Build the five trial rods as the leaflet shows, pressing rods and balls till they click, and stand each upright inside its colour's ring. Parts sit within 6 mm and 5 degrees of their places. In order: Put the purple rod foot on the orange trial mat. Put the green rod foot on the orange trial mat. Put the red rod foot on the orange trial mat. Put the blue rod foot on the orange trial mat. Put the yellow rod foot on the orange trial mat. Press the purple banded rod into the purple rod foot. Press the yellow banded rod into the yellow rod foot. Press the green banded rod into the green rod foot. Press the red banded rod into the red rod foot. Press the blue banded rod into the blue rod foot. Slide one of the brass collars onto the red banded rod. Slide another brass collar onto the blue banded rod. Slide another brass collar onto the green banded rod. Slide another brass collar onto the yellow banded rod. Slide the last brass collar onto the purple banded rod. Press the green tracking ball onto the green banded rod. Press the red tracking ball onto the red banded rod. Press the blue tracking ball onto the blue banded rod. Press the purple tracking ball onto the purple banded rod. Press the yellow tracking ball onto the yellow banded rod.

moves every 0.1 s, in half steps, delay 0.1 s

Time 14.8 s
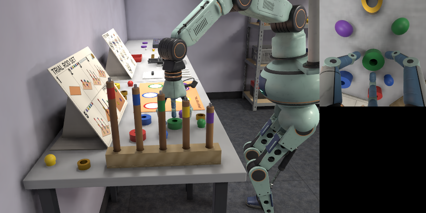C520 R506599485500600500499500400067t500459646i536520647m464521646e568499532

R500512500t500499501i502501501m499500501
R500504502t500496501i505503501
hold
R500500500t500507500i494497500m506497500
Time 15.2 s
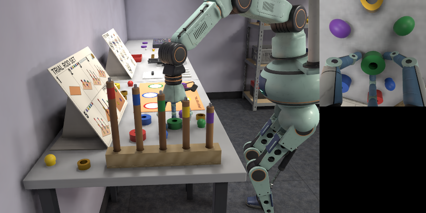C520 R506602485500600500499500400061t500461647i533519647m467519647e568500532

Rt500503499i496498499m504498499
Rt500509498i487493497m512493497
Rt500505500i499500500m504498500
Rt500503501i501501501m499501501
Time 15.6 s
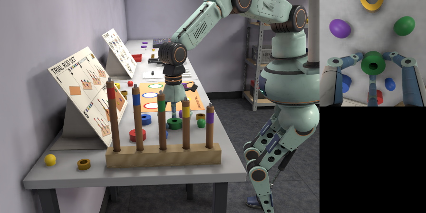C520 R506602485500600500499500400052t500466646i530517646m471517646e568500532

Rt500504499i492496498m508496498
Rt500512495i480489492m519489492
Rt500520492i472484486m528484486
Ri473485487
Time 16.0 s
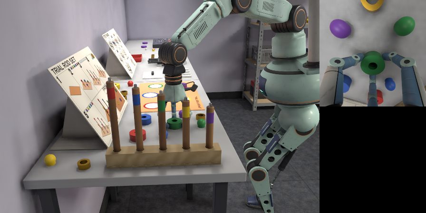C520 R506602485500600500499500400049t500469646i529516646m472516646e568500532

Ri474486488
Ri474487488
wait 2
R500484502
R498468510
R494456533
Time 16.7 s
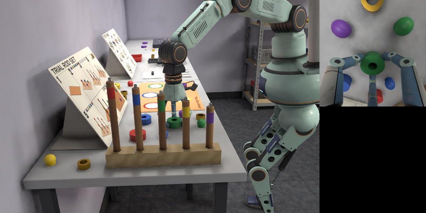C520 R506600485500600500499500400047t500469646i528515646m472516646e568500532

R490454557
R486450579
R484450593
R484452599
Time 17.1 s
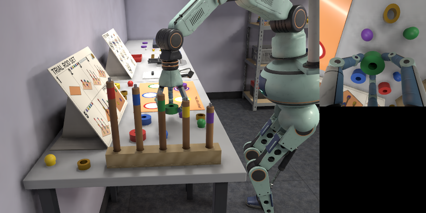C520 R504592496500600500499500400047t500469646i528515646m472516646e568489539

R486454601
R486458601
R486464601
R488470603i474488488
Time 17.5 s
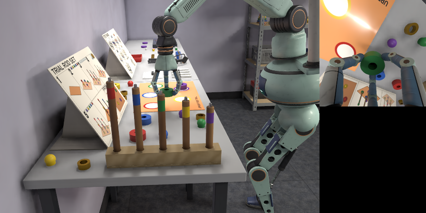C520 R500582521500600499499499400047t500469646i528515646m472515646e568476552

R487474607
R487482605
R487490605
R489496608
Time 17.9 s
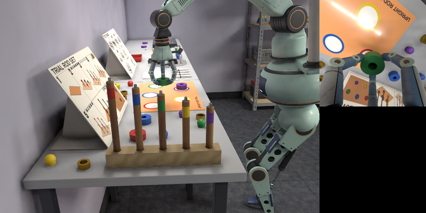C520 R497578544500600499499499400047t500469646i528516646m472515646e569470564

R489504608
R487510605
R487516607
R487520605
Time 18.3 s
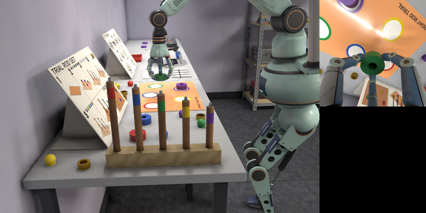C520 R495579568500600500499500400047t500469646i528516646m472515646e567469575

R488524603
R487526605
R485526605
R485526605
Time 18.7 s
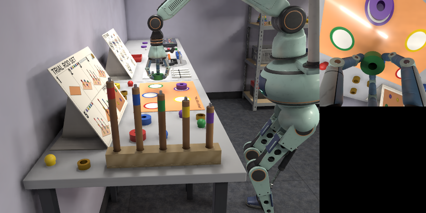C520 R492584588500600500499500400047t500469646i528516646m472515646e564473586

R484526603
R486524591
R489522575
R492522543
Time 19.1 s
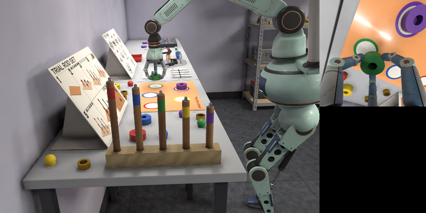C520 R489591612501600500499500400047t500469646i528516646m472515646e561481597

R497524518
R499516504i474488488m527487487
hold
hold
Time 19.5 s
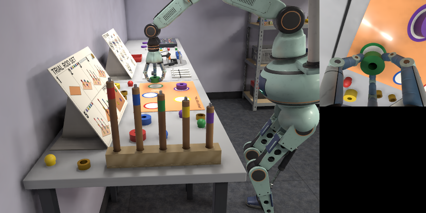C520 R488596616501600500499500400047t500469646i528516646m472516646e559486600

R500498498500500502500
hold
hold
hold
R502512498
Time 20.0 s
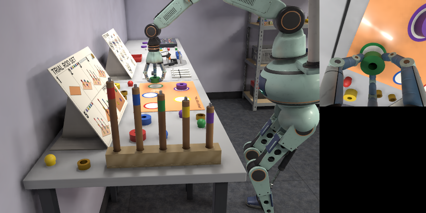C520 R488596616500600500499500400047t500469646i528516646m472516646e559485600

R504526499
R502528498
R500522500t500514494i480491492m521490491
Rt500505498i493497498m508496498
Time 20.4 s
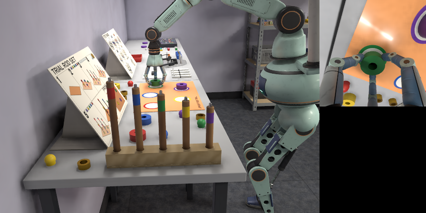C520 R488600615500600500499500400047t500469646i528516646m472516646e558488600

R502502500t500499500i501500500m499500500
Rt500497500i503501500m498501500
Rt500495500i504502500m496502500
Rt500492500i507504500m494504500
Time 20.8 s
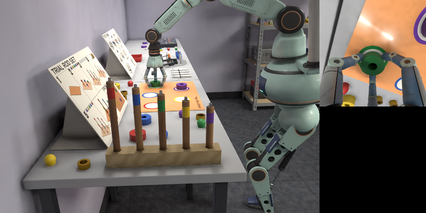C520 R488602615500600500499500400052t500467646i529517646m470517646e558489600

Rt500493501i505503501
Rt500496501m497502500
hold
hold
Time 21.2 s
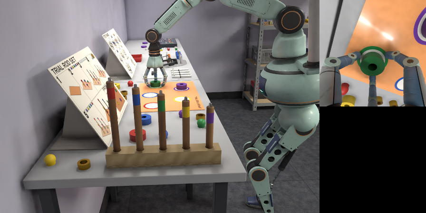C520 R489602615500600500499500400066t500459646i536520647m464520646e558489600

R500478500
R501458496t500496500i503502500m497502500
R504446480
R507444459
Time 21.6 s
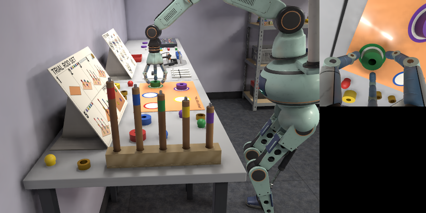C520 R489596615499600500499500400070t500457647i537521647m463521646e559486600

R511438437500502498500
R514440419500506498500
R517446407500508500500
R517456404500510500500
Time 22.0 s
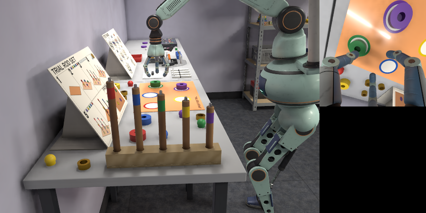C520 R491583600500600500496500400073t500455647i538522647m462522646e564475593

R518472400498512498500
R517486395498512498500
R517498395500512500500
R517508393500514500500
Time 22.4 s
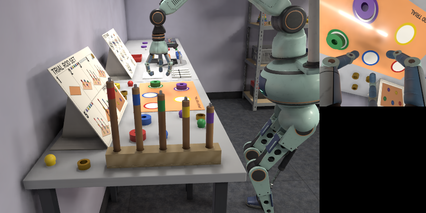C520 R495578578500600500488500401073t500455647i538522647m462522646e568468583

R517512393498514500500
R515514395498512498500
R515514395498510500500
R516516399500510500500
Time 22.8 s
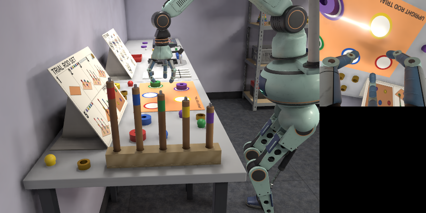C520 R498581555500600500478500402073t500455647i538522647m462522646e568468572

R512516421500508500500
R508514445
R503508472
hold
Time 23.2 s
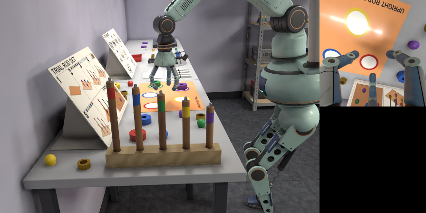C520 R501583540500600501474501404073t500455647i538522647m462522646e568471563

hold
hold
B502502501
B509507505
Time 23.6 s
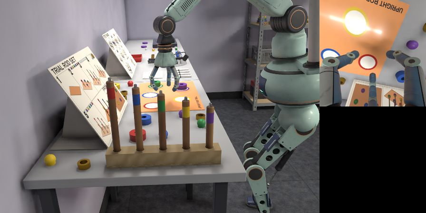C520 R501584539500600500474500403073t500455647i538522647m462522646e568471562

B518514511
B528521517
R496504497 B535527521
B540531524
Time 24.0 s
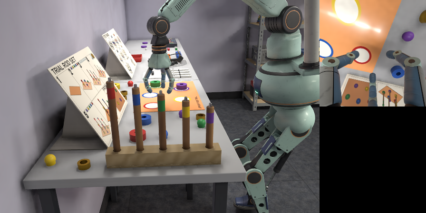C520 R495583531500600500477500403073t500455647i538522647m462522646e561471556

B543533526
B544534526
B542533526
B538530524
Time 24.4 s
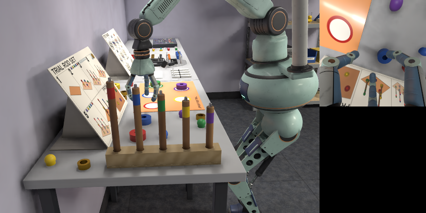C520 R476584506500600500485500401073t500455647i538522647m462522646e543471539

B533526520
B526520516
B517513511
B508506505
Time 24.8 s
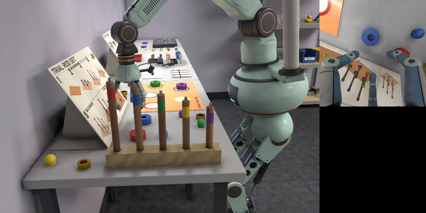C520 R466584488500600500491500400073t500455647i538522647m462522646e529471524

hold
hold
hold
hold
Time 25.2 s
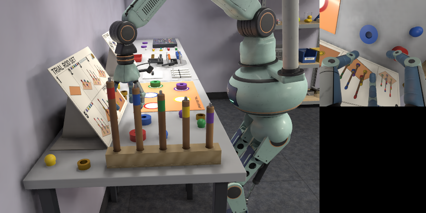C520 R466584487500600500491500400073t500455647i538522647m462522646e527471522

hold
hold
hold
R508496479
R516492452500502500500
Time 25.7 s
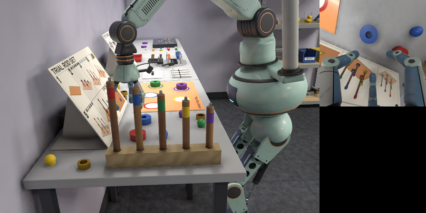C520 R466584487500600500491500400073t500455647i538522647m462522646e527471523

R527494427500508500500
R534502414500514500500
R534522419500512500500
R526540435500506500500
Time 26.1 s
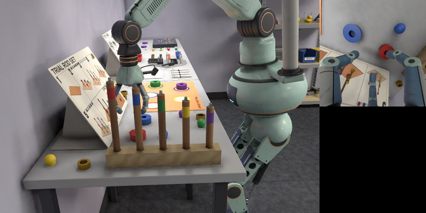C520 R471583473500600500486500401073t500455647i538522647m462522646e530473515

R516548461
R506542485
R501526498
hold
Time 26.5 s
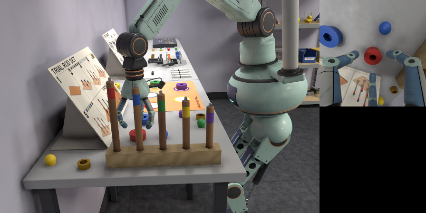C520 R475592464500600501483501401073t500455647i538522647m462522646e530479509

hold
hold
hold
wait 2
R498514499
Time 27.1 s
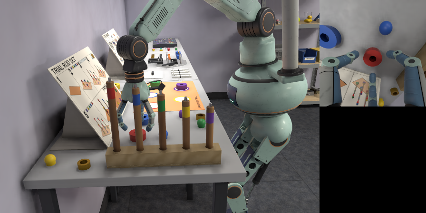C520 R475593464500600500483500401073t500455647i538522647m462522646e529480509

R496528500500502500500t500505500i496498500m504498500
R496534500t500506499i492496498m507496499
R498530499t500504500i497498500m503498500
R498524499t500507499i491495498m509495499
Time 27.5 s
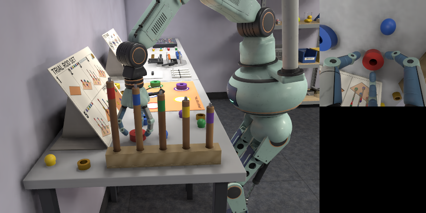C520 R474598464500600500482500402066t500459646i535520646m465520646e528483508

R500520500t500500501i501501501m499501501
R500512500
R500504500i504502501
hold
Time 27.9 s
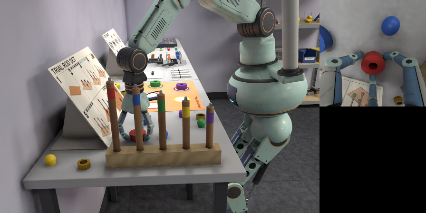C520 R474602464500600500482500402061t500461647i532519646m467519646e527486507

Rt500511500i491494500m510494500
Rt500507498i492495498m508496498
Rt500504500i497498500m503498500
Rt500504499i496498499m505497499
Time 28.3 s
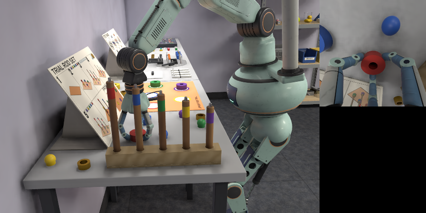C520 R474602464500600500482500402051t500467646i529516646m470517647e527486507

Rt500513497i485492495m516491495
Rt500521493i475486489m525485489
Rt500522491i473484486m528484486
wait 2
R501484503
R502466507
R504454529
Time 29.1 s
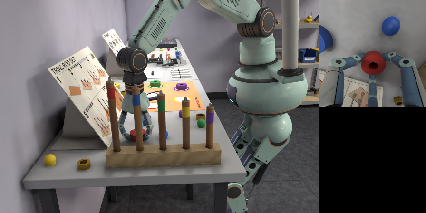C520 R474601464500600500482500402047t500470646i528516646m472516646e527485507

R510452555
R511444573
R512438581
R515438587
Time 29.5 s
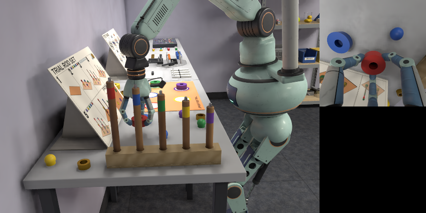C520 R475591474499600500482500402047t500470646i528516646m472516646e530473515

R516440589
R517446592
R516454595
R514472599
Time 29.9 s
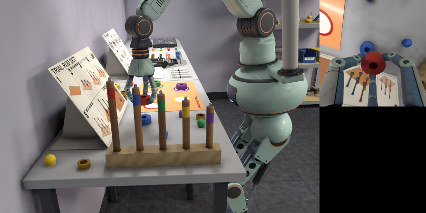C520 R479579494499600500482500402047t500470646i528516646m472516646e536459527

R515488604i473485486m527486486
R516510602
R513528597
R514542595
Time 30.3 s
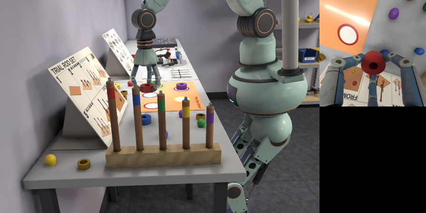C520 R482576515499600500482500402047t500470646i528516646m472516646e540452538

R512548588
R512554581
R510552566
R506546541
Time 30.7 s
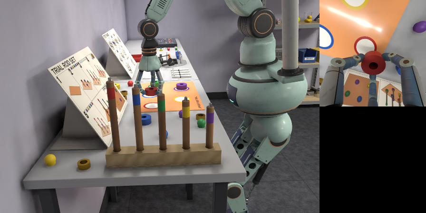C520 R485587535500600500483500402047t500470646i528516646m472516646e535455546

R502536518
R500520504
hold
hold
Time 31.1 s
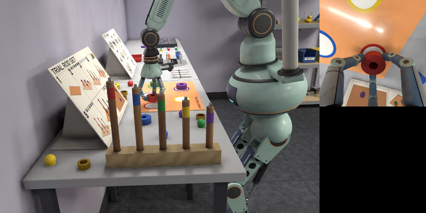C520 R486596540500600500482500402047t500470646i528516646m472516646e531459548

hold
hold
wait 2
R498512499i472485486m527486487
R496528499
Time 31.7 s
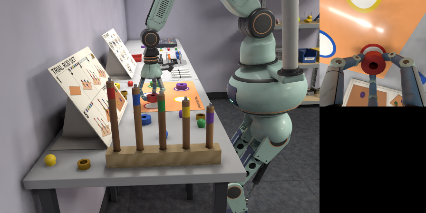C520 R486596540500600500482500402047t500470646i528516646m472516646e531459548

R498530499
R500520500t500516494i479488491m521489491
R502510501t500505498i492496498m508496498
Rt500499500i501500500m499500500
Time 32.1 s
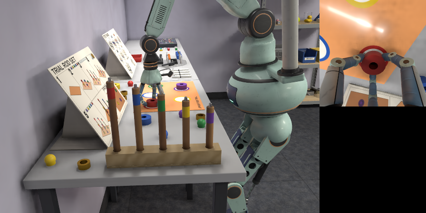C520 R485602540500600500482500402047t500470646i528516646m472517646e527463547

Rt500497500i502501500m498501500
Rt500495500i504502500m496502500
Rt500490500i507504500m493504500
R500500500t500492500
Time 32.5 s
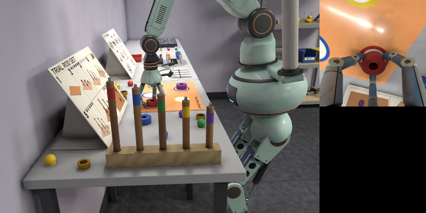C520 R485602540500600500482500402056t500465646i531518646m468518647e527463547

Rt500496500i503502500m497502500
hold
hold
R500480500
R499460497t500496500i503502500m497502500
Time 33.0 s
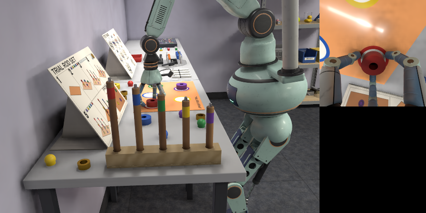C520 R485602540500600500482500402067t500459646i535520646m464521646e527463547

R497446484
R496440471i503502500
R492432452
R491430439
